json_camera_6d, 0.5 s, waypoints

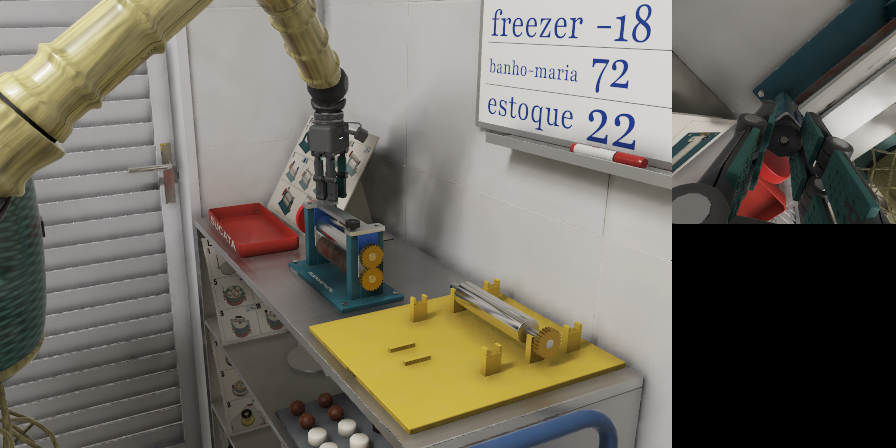R -10 -73 1460, 3 96 29, -52 26 -81, 23. Base. Camera 546, -2 -95 -30
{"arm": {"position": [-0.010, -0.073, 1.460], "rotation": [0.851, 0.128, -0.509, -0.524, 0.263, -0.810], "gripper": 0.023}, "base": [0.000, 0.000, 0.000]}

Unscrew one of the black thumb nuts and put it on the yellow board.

{"arm": {"position": [-0.011, -0.074, 1.461], "rotation": [0.849, -0.175, 0.499, 0.528, 0.241, -0.814], "gripper": 0.014}, "base": [0.000, 0.000, 0.000]}
